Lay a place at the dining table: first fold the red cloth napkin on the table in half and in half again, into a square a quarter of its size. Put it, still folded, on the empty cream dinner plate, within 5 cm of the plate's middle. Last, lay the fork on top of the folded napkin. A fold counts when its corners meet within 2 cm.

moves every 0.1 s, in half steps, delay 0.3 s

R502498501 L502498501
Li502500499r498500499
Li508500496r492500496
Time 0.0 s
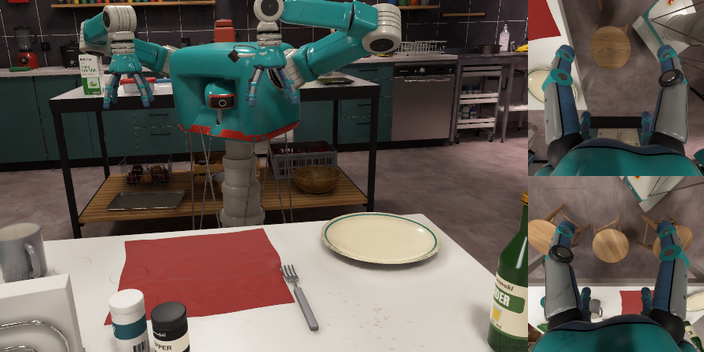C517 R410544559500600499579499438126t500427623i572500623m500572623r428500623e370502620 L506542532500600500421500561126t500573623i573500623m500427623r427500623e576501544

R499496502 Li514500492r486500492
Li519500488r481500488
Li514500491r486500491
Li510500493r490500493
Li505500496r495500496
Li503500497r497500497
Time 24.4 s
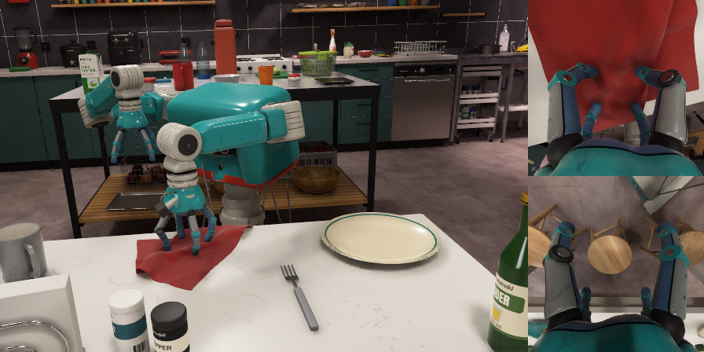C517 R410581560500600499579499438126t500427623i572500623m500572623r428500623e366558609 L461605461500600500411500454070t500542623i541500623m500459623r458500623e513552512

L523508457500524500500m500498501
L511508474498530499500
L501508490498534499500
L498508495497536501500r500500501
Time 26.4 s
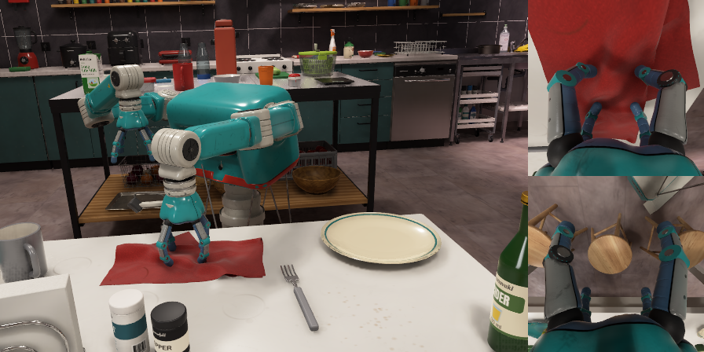C517 R410581560500600499579499438126t500427623i572500623m500572623r428500623e366558609 L462605450501600500424501565070t500542623i542500623m500458623r458500623e495556514

L498508499502536501500m500499501
L496508501500536500500
L496508499499536502500r499500501
L493508495496536505500
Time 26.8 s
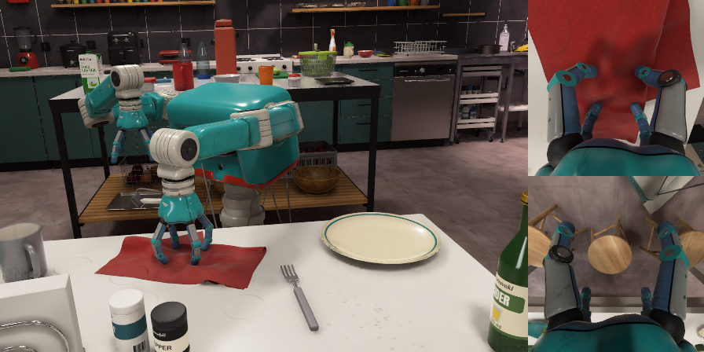C517 R410581560500600499579499438126t500427623i572500623m500572623r428500623e366558609 L461605450501600500445501583069t500542623i542500623m500459623r458500623e493556515

L488506492494534506500m500498501
L488506481488532509500
L484504473485530512500
L483504471485528514500m500501499r501500501
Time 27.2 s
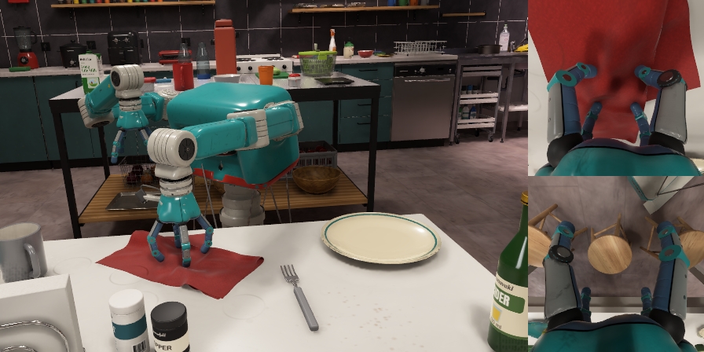C517 R410581560500600499579499438126t500427623i572500623m500572623r428500623e366558609 L459605450500600498469502595069t500542623i542500623m500459623r457500623e493556515

L484504473485524514500
L491506484490514509500
Lr501500501
L501508498499502502500
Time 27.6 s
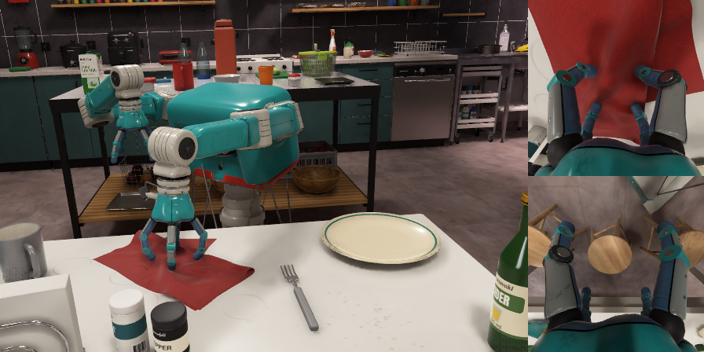C517 R410581560500600499579499438126t500427623i572500623m500572623r428500623e366558609 L456604445492599490490510599070t500542623i542500623m500458624r457500623e494556515

hold
hold
hold
L502482505501492504500
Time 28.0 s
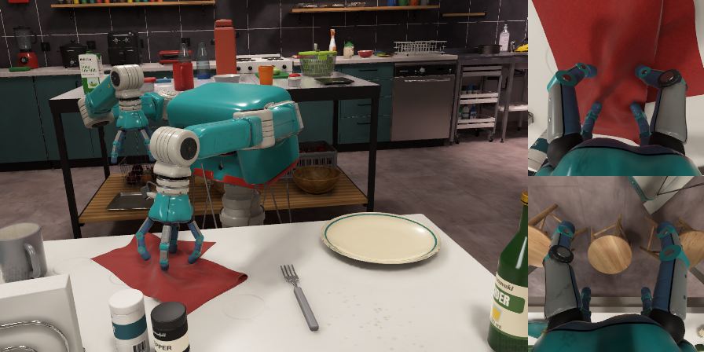C517 R410581560500600499579499438126t500427623i572500623m500572623r428500623e366558609 L455604444489598487496513599070t500542623i542500623m500459623r458500623e496556514

L504464512499484508500
L505454515499482508500
L505458515500484506500
L502476507501490504500r500500499
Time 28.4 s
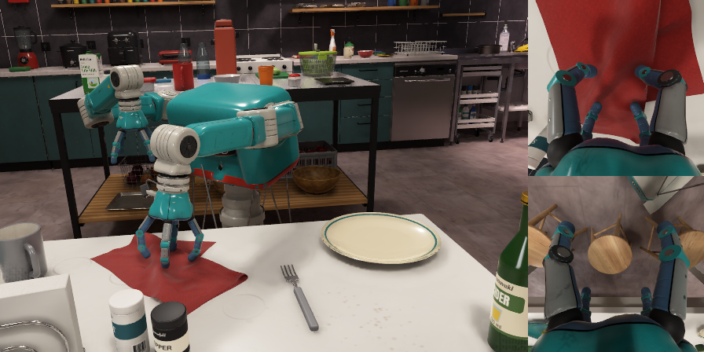C517 R410581559500600499579500438126t500427623i572500623m500572623r428500623e366558609 L455602444488598486492513599070t500542623i542500623m500459623r458500624e498555514

hold
hold
hold
Lt500501501i503500501m500498501r497500501
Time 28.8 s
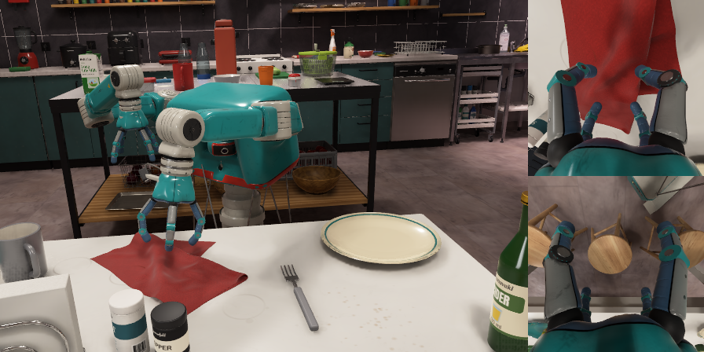C517 R410581559500600499579499438126t500427623i572500623m500572623r428500623e366557609 L455595446485598485482512598070t500542623i542500623m500459623r459500623e506551513

Lt500509502i512500501m500491502r486500501
Lt500520502i535500497m500480502r469500499
Lt500523500i544500490m500474500r453500487
Lt500519498i535500488m500478498r465500488
L501496503t500513498i519500490r476500487
Li511500492r489500492
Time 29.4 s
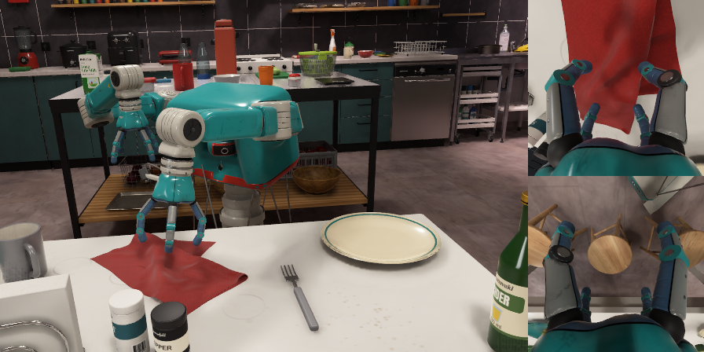C517 R410581560500600499579499438126t500427623i572500623m500572623r428500623e366557609 L455595446485598485482512598088t500551625i556500625m500449625r444500625e506551513

Li507500494r494500495
hold
L499496504500492500500t500491500i502500498m500508500r498500499
L494492511502478501500t500488500m500511500
